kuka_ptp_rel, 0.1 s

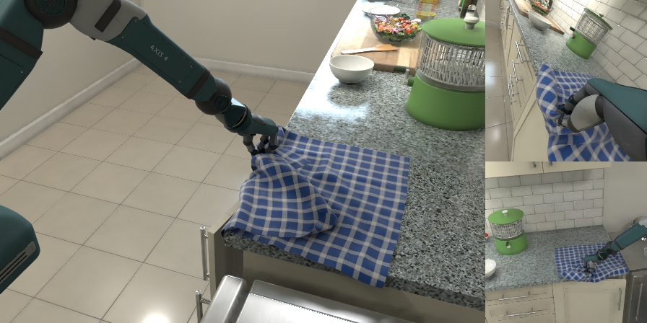R joints 39 35 101 2 15, 568 -378 946, 17 6 -98, 63 -77 6, 0, tips 15 37 125, 22 49 125, 4 48 126. Torso joints 631. Camera -310 -640 1523, 79 27 -55, 33 -94 1

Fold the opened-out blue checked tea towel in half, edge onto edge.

PTP_REL {A1 0.60, A2 -0.01, A3 -0.02, A4 0.04, A5 -0.01}
